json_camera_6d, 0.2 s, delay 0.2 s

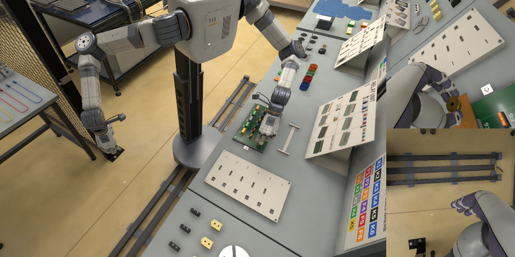R -386 45 1014, -19 -7 98, 22 97 12, 96, tips 15 -12 123, 21 106 124, 4 106 125, -13 107 122, -28 104 102. L 328 48 1014, 3 63 78, 45 -70 55, 18, tips 16 -30 124, 24 -62 125, 6 -63 124, -10 -40 61, -21 -40 55. Base. Camera 910, -2 -63 -78
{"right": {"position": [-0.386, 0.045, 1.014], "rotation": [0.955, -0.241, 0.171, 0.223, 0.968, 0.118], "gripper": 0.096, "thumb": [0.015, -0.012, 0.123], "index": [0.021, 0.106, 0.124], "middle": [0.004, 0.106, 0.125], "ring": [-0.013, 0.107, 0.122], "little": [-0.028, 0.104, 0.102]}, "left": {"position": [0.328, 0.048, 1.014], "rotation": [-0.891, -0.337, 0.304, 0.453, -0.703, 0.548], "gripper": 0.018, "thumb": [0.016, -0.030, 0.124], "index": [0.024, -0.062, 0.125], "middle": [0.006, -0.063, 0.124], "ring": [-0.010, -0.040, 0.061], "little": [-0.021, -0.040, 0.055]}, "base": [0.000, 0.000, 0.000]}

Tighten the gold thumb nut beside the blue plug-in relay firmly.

{"right": {"position": [-0.386, 0.045, 1.015], "rotation": [0.955, -0.242, 0.171, 0.224, 0.968, 0.118], "gripper": 0.096, "thumb": [0.015, -0.012, 0.123], "index": [0.021, 0.106, 0.124], "middle": [0.004, 0.106, 0.125], "ring": [-0.013, 0.107, 0.122], "little": [-0.028, 0.104, 0.102]}, "left": {"position": [0.328, 0.049, 1.013], "rotation": [-0.333, -0.730, 0.598, 0.943, -0.270, 0.195], "gripper": 0.003, "thumb": [0.016, -0.044, 0.119], "index": [0.023, -0.055, 0.123], "middle": [0.006, -0.057, 0.122], "ring": [-0.010, -0.041, 0.057], "little": [-0.021, -0.041, 0.052]}, "base": [0.000, 0.000, 0.000]}
